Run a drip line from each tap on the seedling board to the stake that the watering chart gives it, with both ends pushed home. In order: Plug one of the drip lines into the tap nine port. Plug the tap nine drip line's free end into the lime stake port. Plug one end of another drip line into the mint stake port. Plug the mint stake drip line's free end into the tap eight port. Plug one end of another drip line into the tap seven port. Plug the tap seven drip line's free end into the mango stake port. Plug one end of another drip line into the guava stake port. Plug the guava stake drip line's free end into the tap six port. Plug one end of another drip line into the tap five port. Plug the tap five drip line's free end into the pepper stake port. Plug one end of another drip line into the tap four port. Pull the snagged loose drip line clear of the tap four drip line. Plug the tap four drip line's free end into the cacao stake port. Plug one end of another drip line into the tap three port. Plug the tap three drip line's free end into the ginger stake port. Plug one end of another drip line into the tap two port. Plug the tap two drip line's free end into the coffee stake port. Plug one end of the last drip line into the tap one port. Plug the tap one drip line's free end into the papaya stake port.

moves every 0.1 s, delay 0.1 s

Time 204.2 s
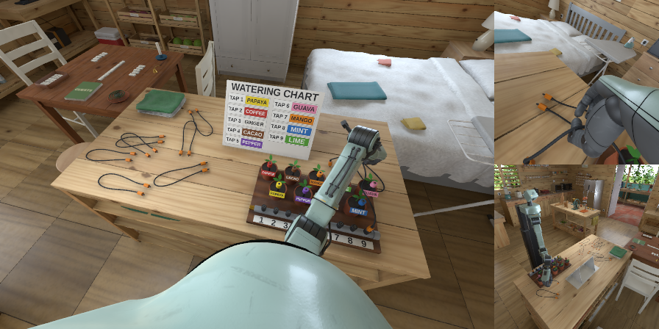C553 R615664379497597523598498522000t522544628i525568631m508553590r487548580e539645293

R507513490
R505510493
R504507495
R503504496
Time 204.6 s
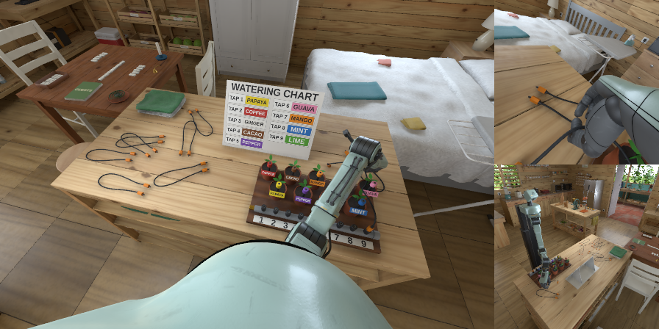C553 R618670375497597523598498522000t522544628i525568631m508553590r487548580e538647290

hold
hold
hold
R498500501t500498500i500502500
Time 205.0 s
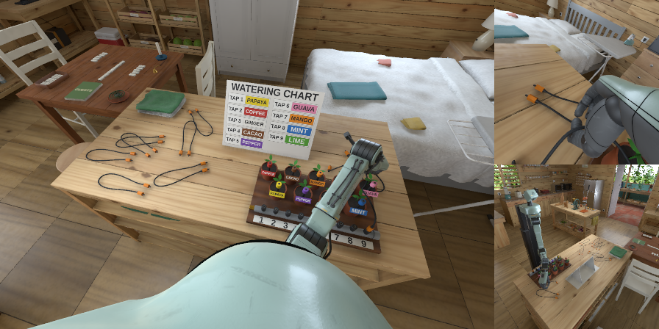C553 R618671374498597523598497522000t522544628i525568631m508553590r487548580e538648289

Rt500494500i499506500
R497499500t500491500i499509500
R495499500t500489502i499510500
R494500501t500489502i499510500
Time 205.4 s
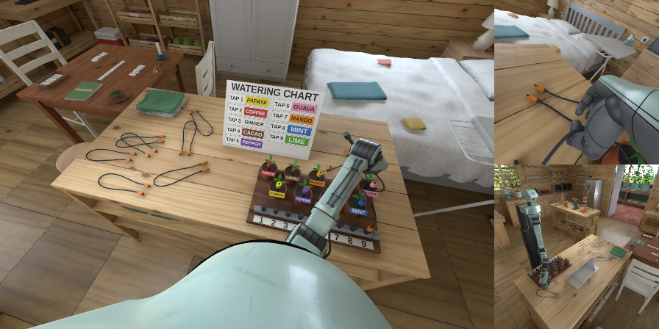C553 R618671374498597523598497522005t522539628i524574630m508553590r487548580e538648289

R494501501t500489501i499510500
R495500501t499489502i498511502
R495500501t498489507i497511508
R494500502t496489512i497507511
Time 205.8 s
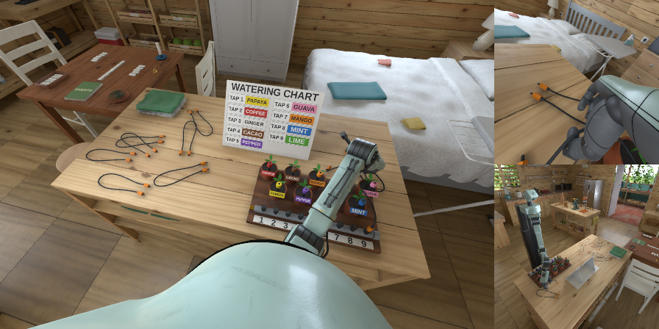C553 R615671374498597523598497522026t522525630i522587631m508553590r487548580e537649289

R493499502t498491514i498510516
R494499501t502493511
R494500501t502497506
R495500501t502499502
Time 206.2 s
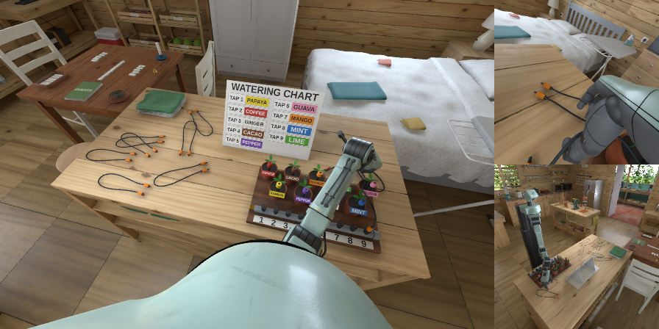C553 R612671375498597523598497522046t520512646i519601649m508553590r487548580e535649289

R496500500t501500501
R496500500
R497500501t498499500
hold
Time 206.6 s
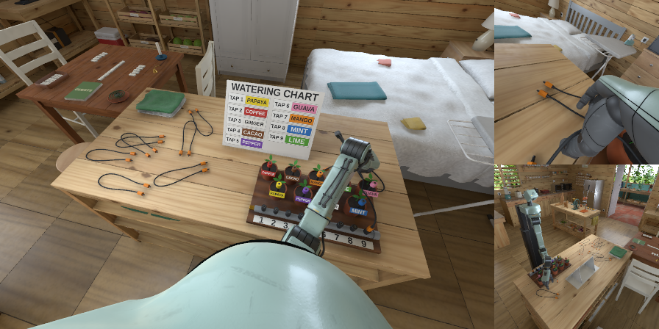C553 R610671375498597523598497522047t522511649i519602650m508553590r487548580e534650288

hold
hold
hold
R501500500
R503500500
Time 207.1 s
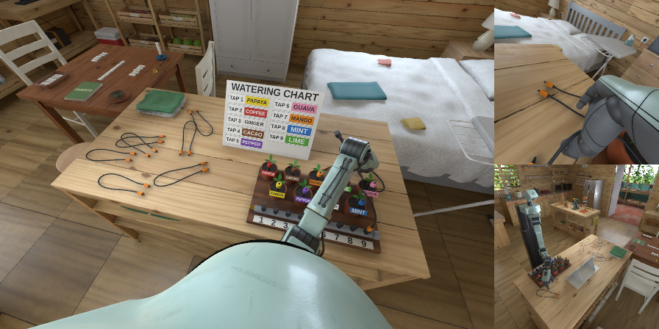C553 R610671375498597523598497522047t520510649i519601650m508553590r487548580e534650289

R506499500
R508499500
R511500499
R513500499
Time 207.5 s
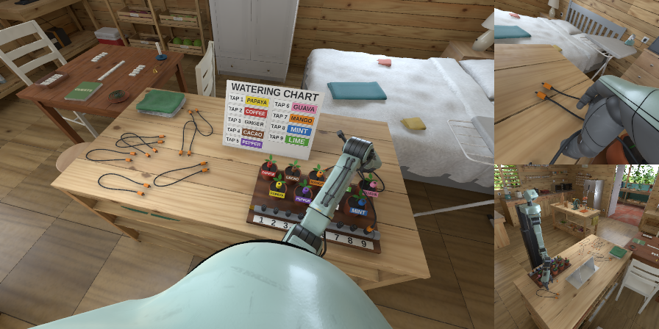C553 R613671375497597523598498522047t520510649i519601650m508553590r487548580e536649289

R513499500
R513500500
R513500500
R513499500
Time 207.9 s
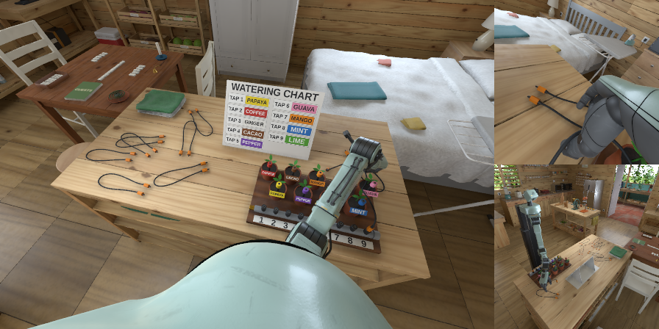C553 R619671375497597522598498522047t520510649i519601650m508553590r487548580e539647290

R512500500
R512501500
R513500500
R513499499
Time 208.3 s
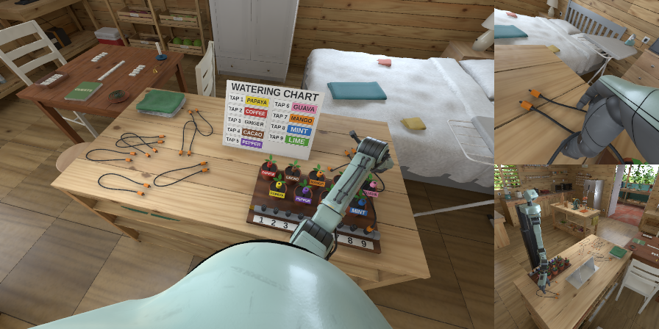C553 R625671375497597523598498522047t520510649i519601650m508553590r487548580e542645291

R512500499
R512501500
R511500500
R509499499
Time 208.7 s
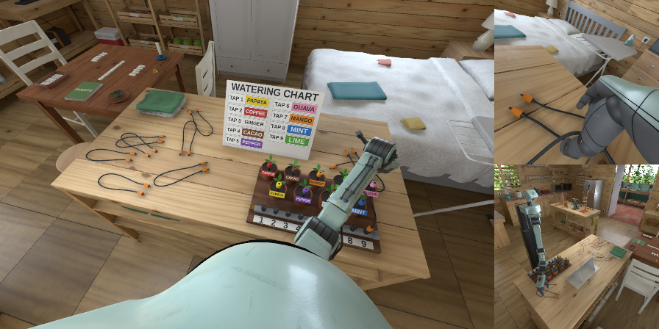C553 R630671375497597523598498522047t520510649i519601650m508553590r487548580e545642292

R506499499
R504499500
hold
R501499500
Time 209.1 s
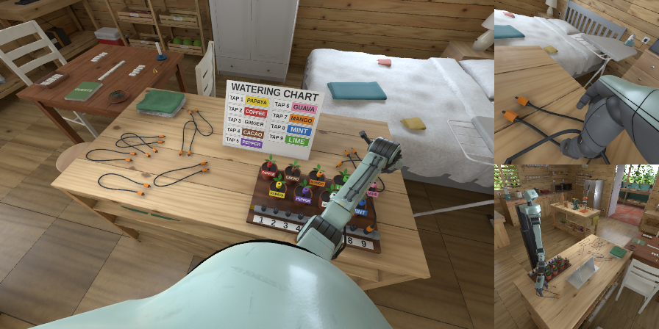C553 R633671375497597523598498522047t520510649i519601650m508553590r487548580e547641292

hold
hold
hold
R499499501
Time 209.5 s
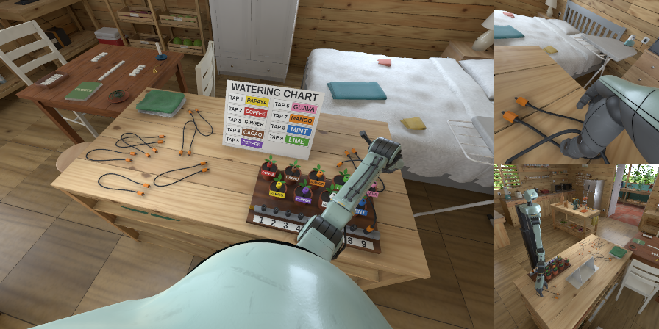C553 R633671375498597523598497522047t520510649i519601650m508553590r487548580e547641292

R497497501
R495494501
R494493501
R492491502
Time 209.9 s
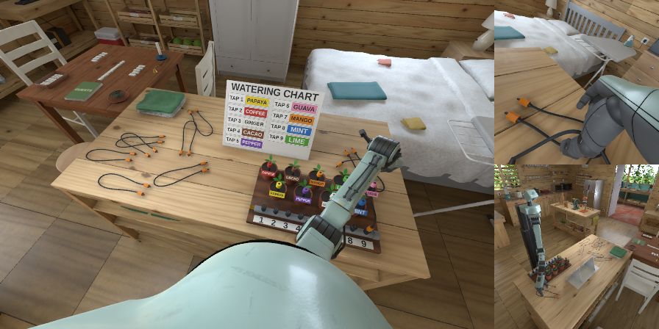C553 R631669375498597523598497522047t520510649i519601650m508553590r487548580e547641292

R491489503
R490489502
R490488502
R490489502
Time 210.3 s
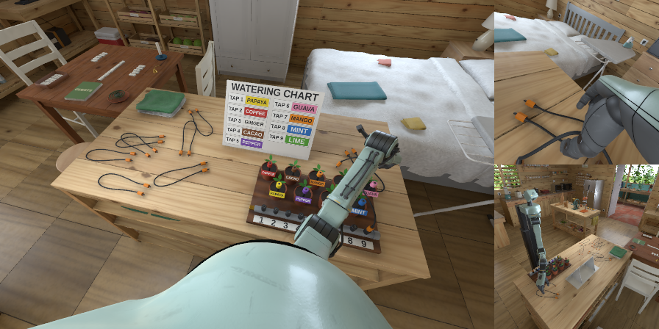C553 R627664376498597523598497522047t520510649i519601650m508553590r487548580e545641293

R491488503
R491489503
R491488502
R490489502
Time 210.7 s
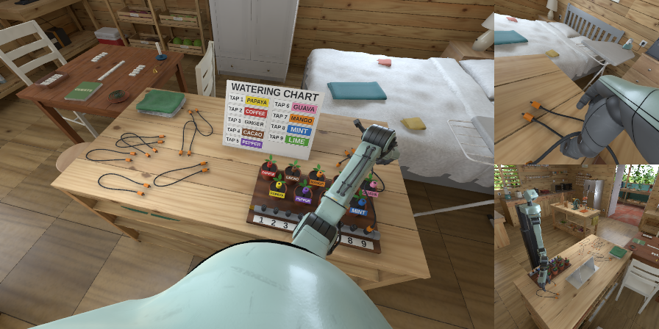C553 R623659377498597523598497522047t520510649i519601650m508553590r487548580e544641294

R490489502
R491491502
R493492502
R495494502
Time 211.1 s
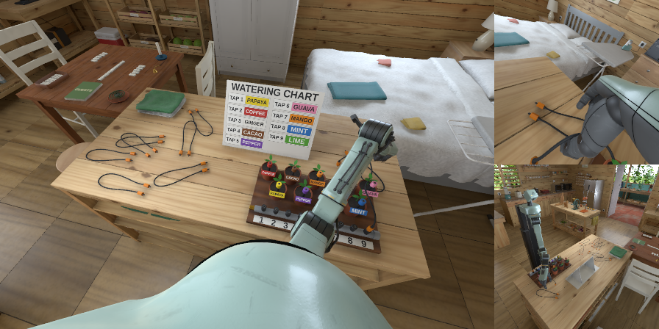C553 R619655378498597523598497522047t520510649i519601650m508553590r487548580e543641296

R496495502
hold
hold
hold
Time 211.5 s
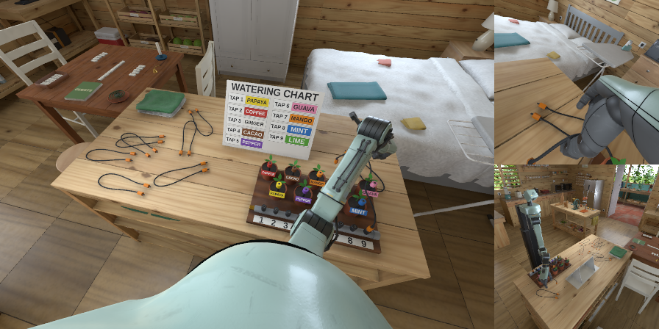C553 R618653379498597523598497522047t519510649i519601650m508553590r487548580e543641296

hold
hold
hold
hold
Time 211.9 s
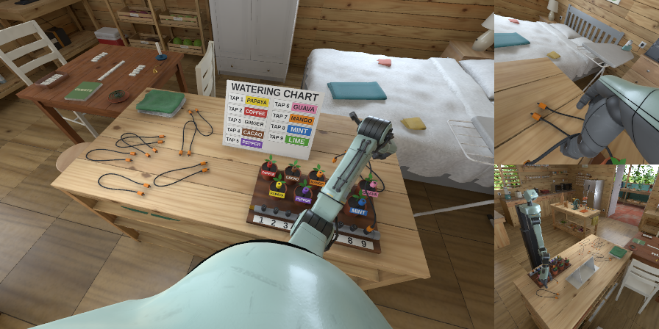C553 R618653379498597523598497522047t520510649i519601650m508553590r487548580e543641296

hold
hold
hold
hold
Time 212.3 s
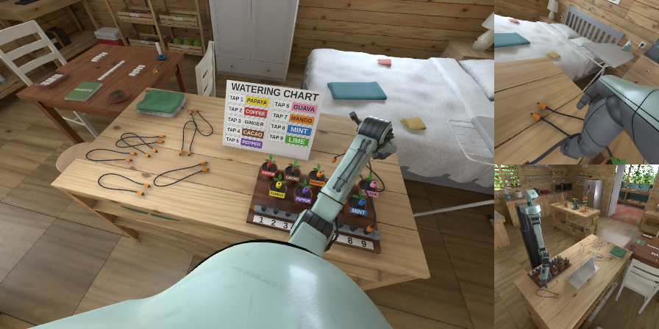C553 R618653379498597523598497522047t520510649i519601650m508553590r487548580e543641296

R499501501
R498502503
R496504505
R495505506
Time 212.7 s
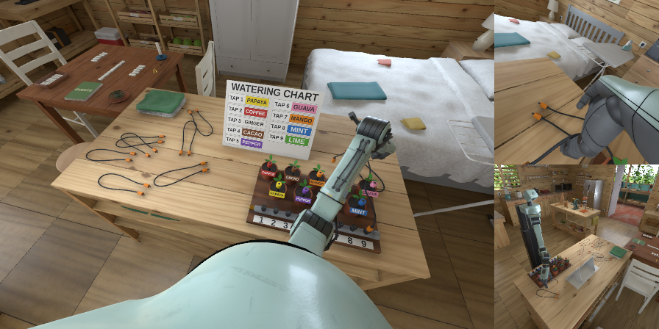C553 R617654380498597523598497522047t519510649i519601650m508553590r487548580e542641297

R494507508
R494508509
R493508509
R493508509
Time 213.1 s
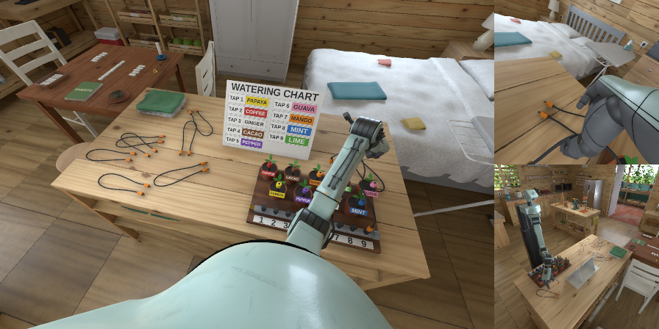C553 R615657383498597523598497522047t519510649i519601650m508553590r487548580e541641298

R498509506
R504510501
R508511497
R509511496
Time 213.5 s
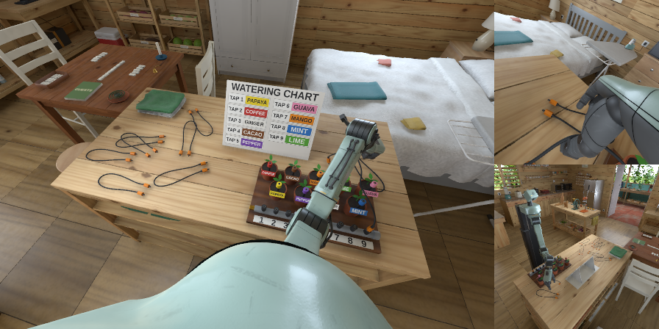C553 R615661385497597522598498522047t519510649i519601650m508553590r487548580e540641298

R509510496
R509511496
R510511495
R510510495
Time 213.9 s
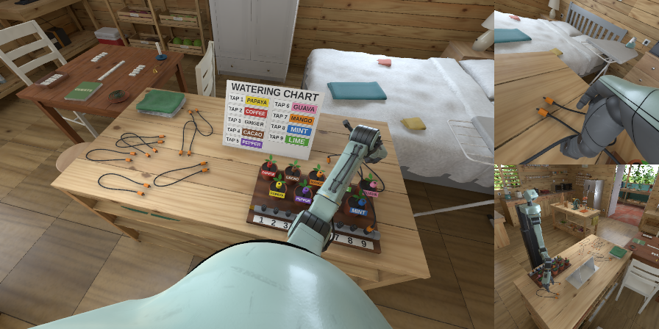C553 R619666383497597523598498522047t519510649i519601650m508553590r487548580e541642296

R508508496
R506507497
R505505498
R504504499
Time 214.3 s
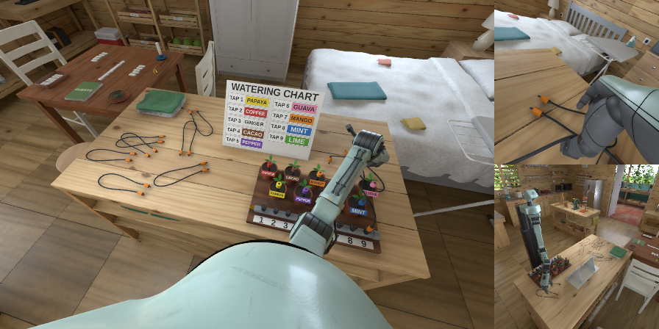C553 R622670382497597523598498522047t520510649i519601650m508553590r487548580e542642295

R502502499
hold
hold
hold
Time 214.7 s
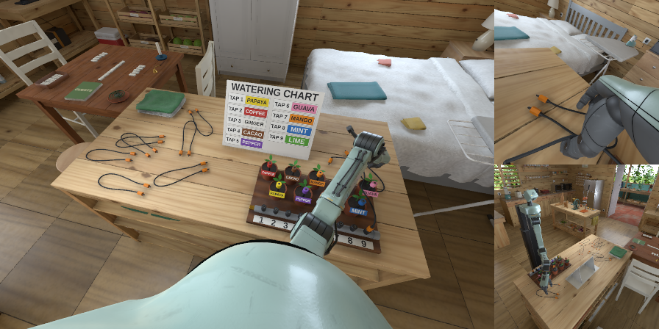C553 R623670381497597523598497522047t520510649i519601650m508553590r487548580e543642295

hold
hold
hold
hold
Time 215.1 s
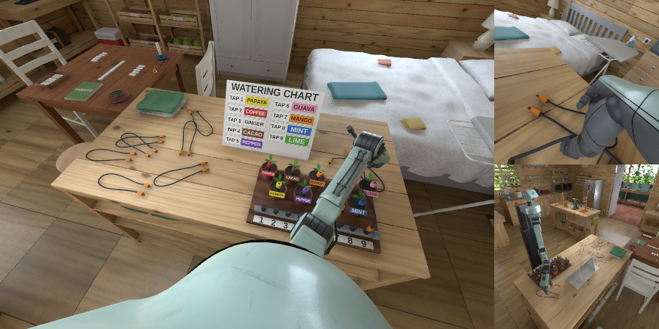C553 R623670381498597523598497522047t520510649i519601650m508553590r487548580e542642295

hold
hold
hold
R501500499t500499500i500502500
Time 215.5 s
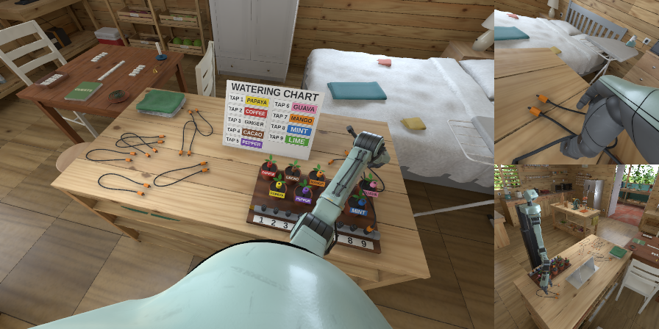C553 R623670381498597523598497522047t520510649i519601650m508553590r487548580e542642295

R501500498t500495500i500505500
R502500497t500492500i500508500
R502500497t500489500i500510500
R502500496t500489500i500511500
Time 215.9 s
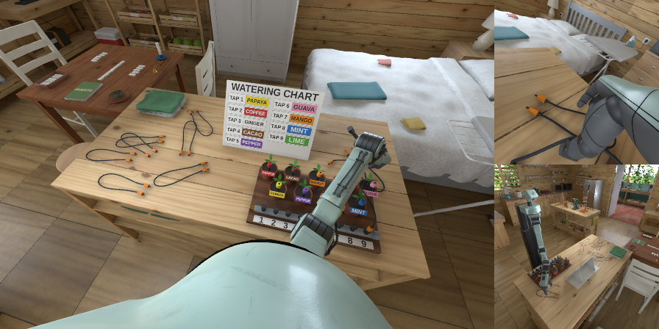C553 R624670380498597523598497522057t519504649i519608650m508553590r487548580e543642294

R503500495t500489500i500511500
R503500495t500490499i500510499
R503500495t500492499i500507499
R503500495
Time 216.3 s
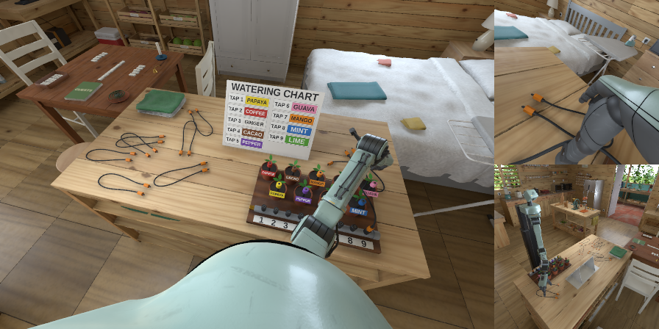C553 R625671378498597523598497522078t519490648i519623649m508553590r487548580e543643293

R503499496
R502499497
R502499498
R501500499
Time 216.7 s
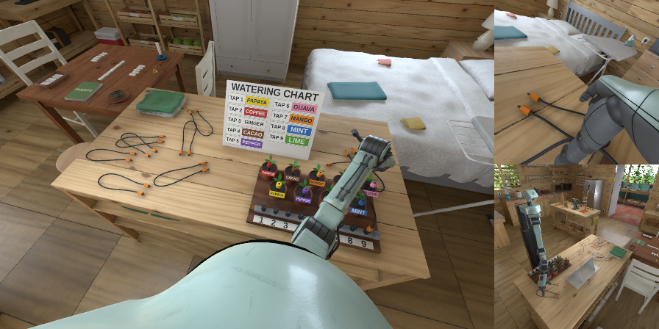C553 R626670377498597523598497522082t519487647i519625648m508553590r487548580e543643292

hold
hold
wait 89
R497499500
R494499501
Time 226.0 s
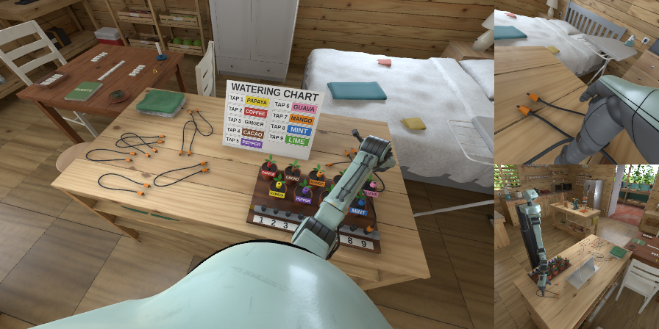C553 R626670377498597523598497522082t519487647i519625648m508553590r487548580e544643292

R492499502
R490498502
R488497503499498500500
R486496505499495501500
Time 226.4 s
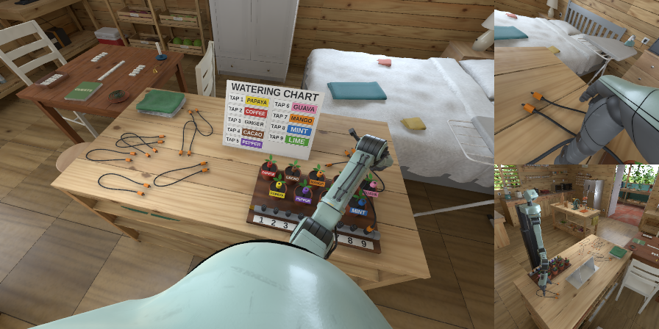C553 R623670377498597523598497522082t519487647i519625648m508553590r487548580e542644292

R488494505499492501500
R492491505498489501500
R495490504498488501500
R496491503498488501500
